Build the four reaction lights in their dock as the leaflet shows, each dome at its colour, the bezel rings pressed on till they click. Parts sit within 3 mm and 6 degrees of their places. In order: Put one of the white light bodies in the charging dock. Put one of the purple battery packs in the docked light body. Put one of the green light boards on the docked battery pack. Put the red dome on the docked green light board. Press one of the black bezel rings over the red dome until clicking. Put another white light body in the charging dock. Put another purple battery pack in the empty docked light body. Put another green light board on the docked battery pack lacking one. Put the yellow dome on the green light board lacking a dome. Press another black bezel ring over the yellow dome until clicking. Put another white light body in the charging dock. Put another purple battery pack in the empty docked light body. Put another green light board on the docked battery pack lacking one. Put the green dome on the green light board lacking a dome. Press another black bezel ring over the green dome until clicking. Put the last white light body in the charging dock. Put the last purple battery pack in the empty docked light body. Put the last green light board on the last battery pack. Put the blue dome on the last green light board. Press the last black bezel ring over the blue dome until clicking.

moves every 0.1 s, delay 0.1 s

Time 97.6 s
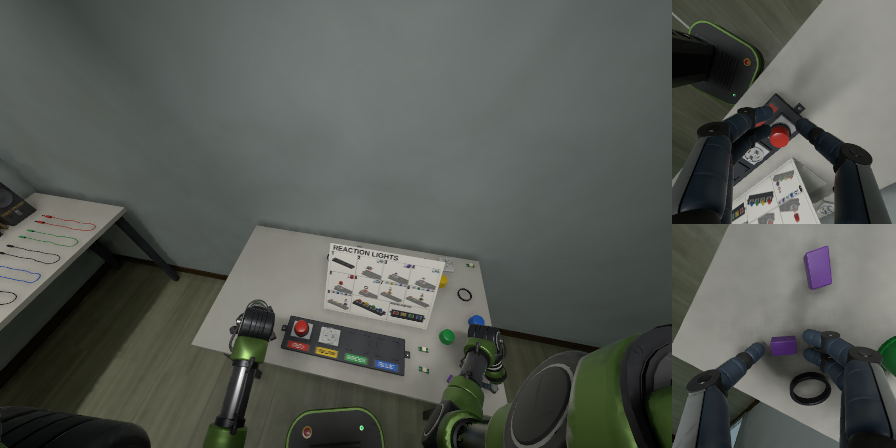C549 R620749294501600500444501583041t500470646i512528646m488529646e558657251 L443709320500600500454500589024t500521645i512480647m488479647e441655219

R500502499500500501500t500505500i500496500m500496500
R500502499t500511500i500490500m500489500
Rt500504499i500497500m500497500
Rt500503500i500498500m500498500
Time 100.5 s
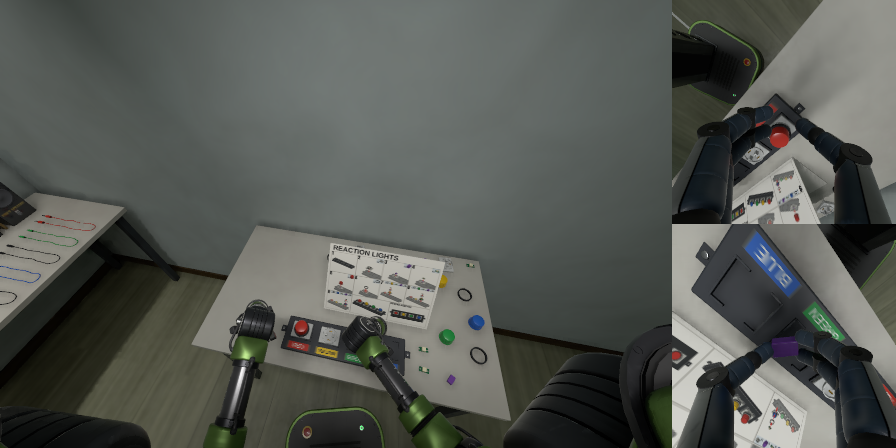C549 R527733318502600500427501432022t500481644i512520646m488520646e561657237 L443709320500600500454500589024t500521645i512480647m488479647e441655219

R425501517500461502500
R432503516500464501500
R447506513500472501500
R462509509500479501500
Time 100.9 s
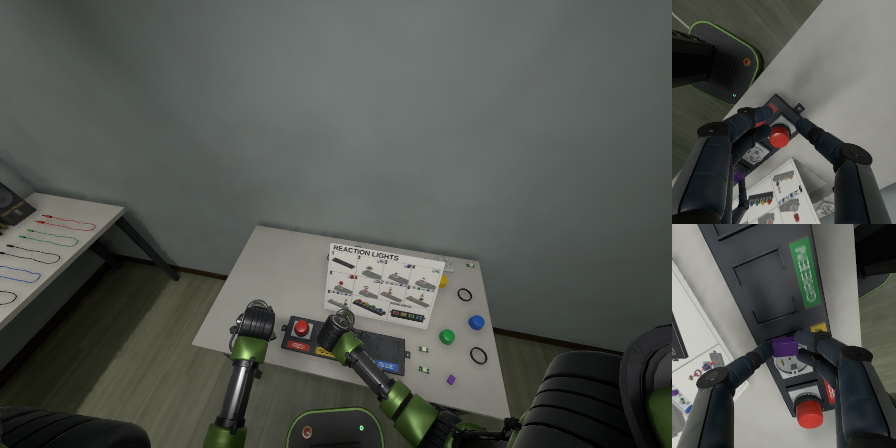C549 R503733324501600500462500407022t500481644i512520646m488520646e554657247 L443709320500600500454500589024t500521645i512480647m488479647e442655219

R478507505
R490504502
hold
hold
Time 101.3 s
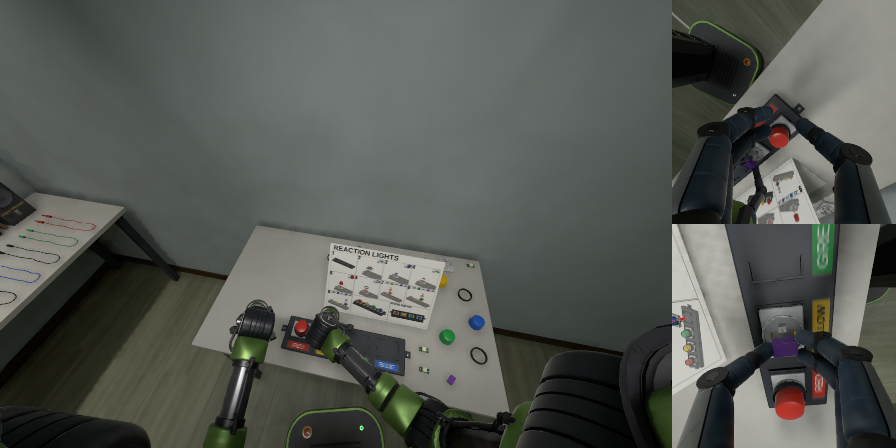C549 R494735326501600500480500402022t500481644i512520646m488520646e550657251 L443709320500600500454500589024t500521645i512480647m488479647e442655218

hold
R501507500500501501500
R502513501499501501500
R503513501t500512496m500488496
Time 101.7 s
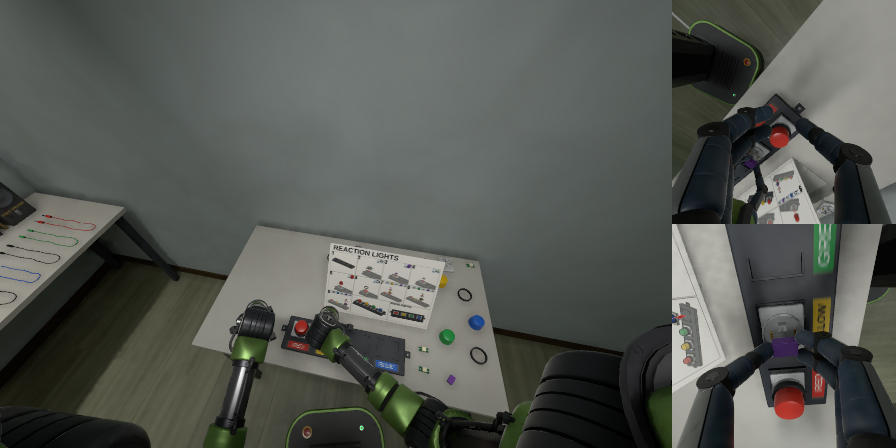C549 R493736326500600500480500402022t500481644i512520646m488520646e549657252 L443709320500600500454500589024t500521645i512480647m488479647e442655219

R502508500
hold
R501500499500501500500
hold
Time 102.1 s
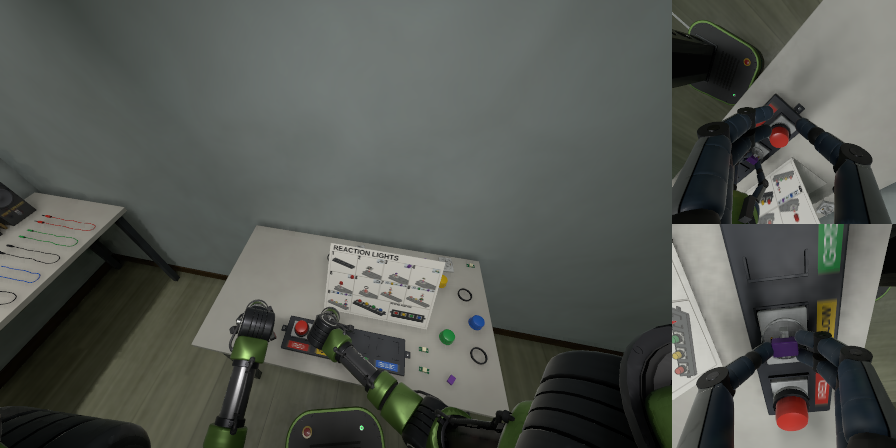C549 R494740327500600499479499402022t500481645i512520646m488520646e549657252 L443709320500600500454500589024t500521645i512480647m488479647e442655218

hold
hold
hold
R499505499499499501500
R499509499498498501500
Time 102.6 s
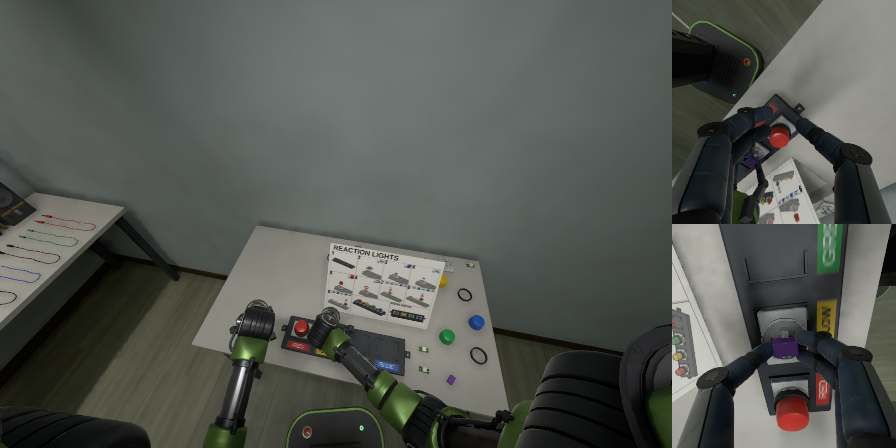C549 R494740327500600499478499402022t500481645i512520646m488520646e549657252 L443709320500600500454500589024t500521645i512480647m488479647e442655219

R499508499498498501500
R500505499
hold
hold
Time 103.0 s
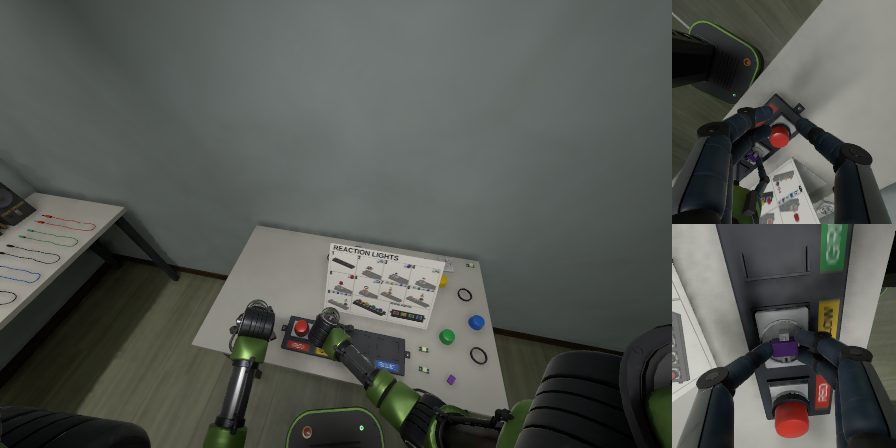C549 R493742327499600497480496402022t500481645i512520646m488520646e548657253 L443709320500600500454500589024t500521645i512480647m488479647e442655219

hold
R500500499
R500499499t500509497i500491497m500492497
Rt500503499i500497499m500497499
Rt500499500i500501500m500501500
Rt500498500i500502500m500502500
Rt500497500i500503500m500503500
hold
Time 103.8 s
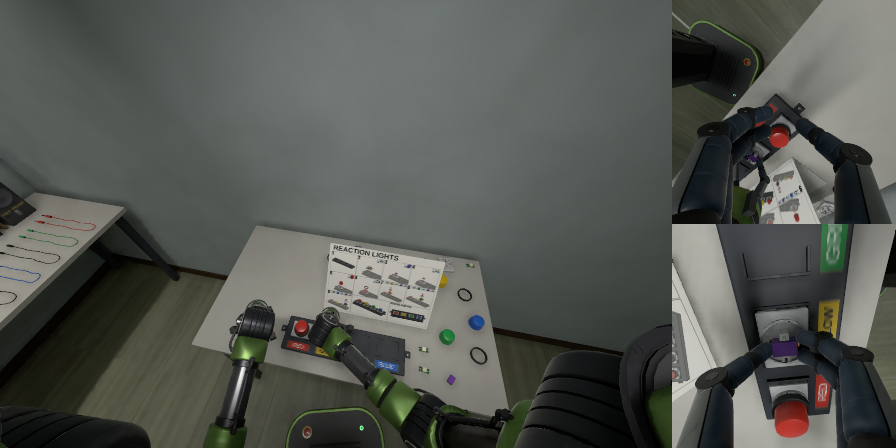C549 R493742327499600496480496402025t500480645i512522646m488521646e548657253 L443709320500600500454500589024t500521645i512480647m488479647e442655219

hold
Rt500497500
R501497499m500503501
R501485499t500497501i500503501
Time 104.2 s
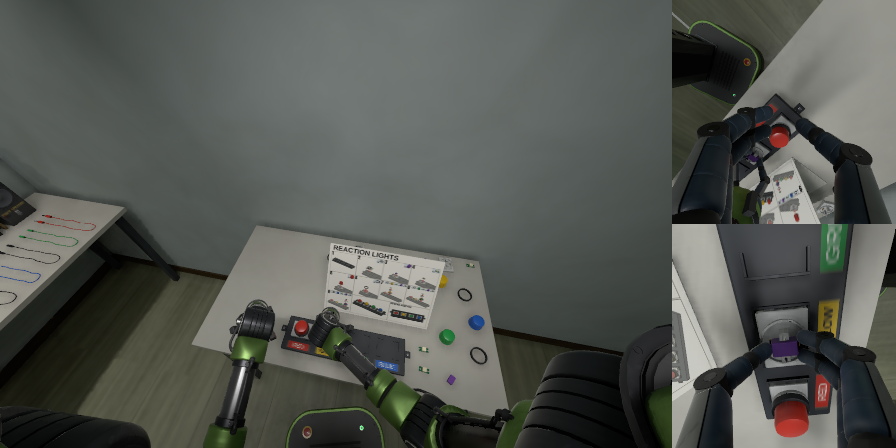C549 R493742327499600496480496402026t500479644i512522646m488522645e548657253 L443709320500600500454500589024t500521645i512480647m488479647e442655219

R501469500t500497501i500502500m500503501
R501447500i500501500m500501500
R502430500
R505419501
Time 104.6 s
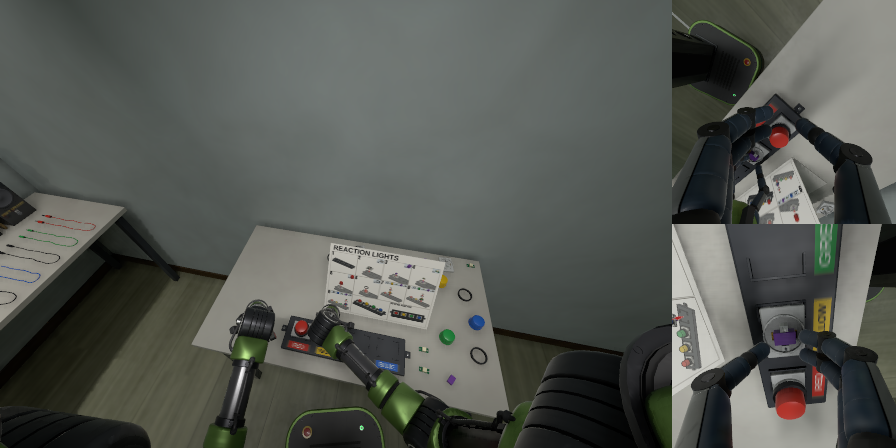C549 R494733327499600497480496402032t500476645i512525646m488524646e550657251 L443709320500600500454500589024t500521645i512480647m488479647e442655218

R509414503499501499500 L503498499
R514412505499502499500 L513491497500502500500
R521413508499503499500t500497500i500502500m500502500 L527483495500504500500
R533419513499504500500 L550479491500508500500
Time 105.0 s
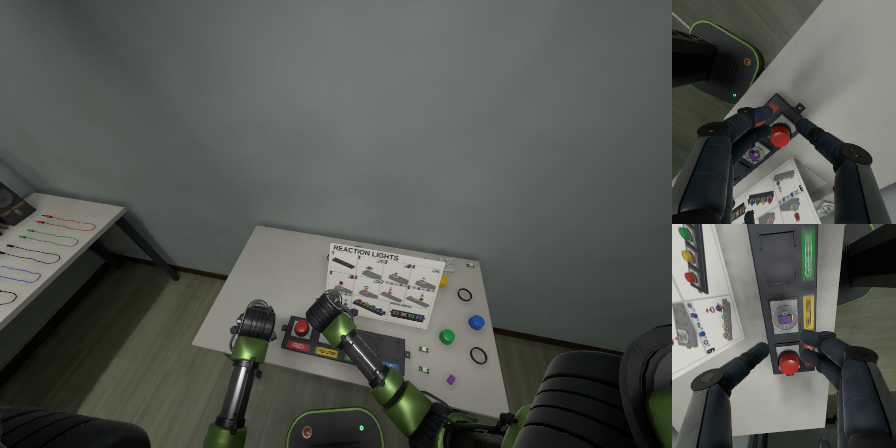C549 R496707328499600497479497402032t500475645i512525646m488524646e551657250 L444709320500600500455500589024t500521645i512480647m488479647e441655219

R545429520500506500500t500495500i500504500m500505500 L570480488500511500500
R559450527500508500500i500504500 L583484486500513500500
R570471532500510499500t500495500i500505500m500505500 L588488485500515500500
R577488535500511499500t500496500i500504500m500504500 L591493484500515499500
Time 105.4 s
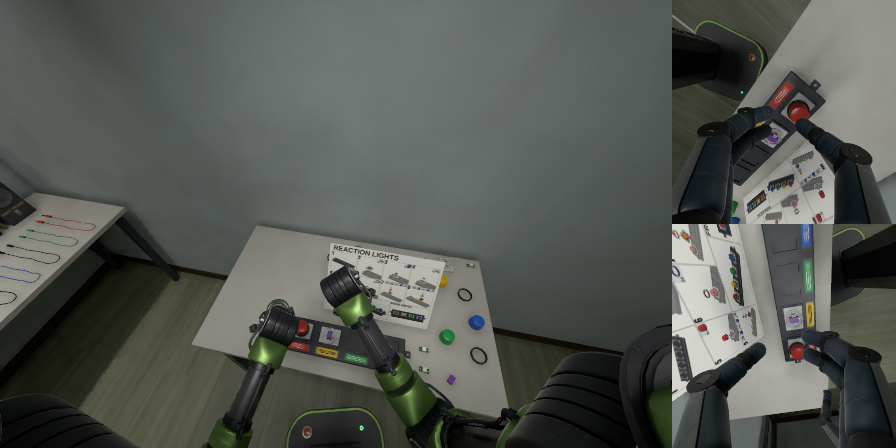C549 R506685333498600497475496403039t500471645i512527646m488528646e551657252 L459703318499600500462500593024t500521645i512480647m488479647e436655222

R579496536501511499500t500495500i500504500m500504500 L591496484499515499500
R579499535502512499500t500495500i500505500m500505500 L588498484499514499500
R580500534502512498500 L581498485499513499500
R581499534502512498500t500495500i500506500m500506500 L566498488500511499500
